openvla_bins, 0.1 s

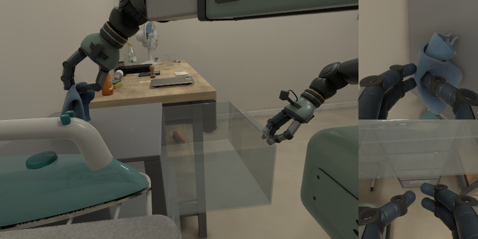R 279 58 654, -65 73 22, -7 -34 94, 7, tips 0 -12 145, 12 11 147, -12 11 147. L -261 -84 537, -69 67 27, 73 65 23, 5, tips 0 12 145, 12 -10 147, -12 -9 148. Camera 1092, -8 -93 -35

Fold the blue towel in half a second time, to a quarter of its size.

128 128 128 128 128 128 14 128 128 128 128 128 128 128 128 128 135 133 130 128 125 136 0 128 128 128 128 128 128 128 128 128
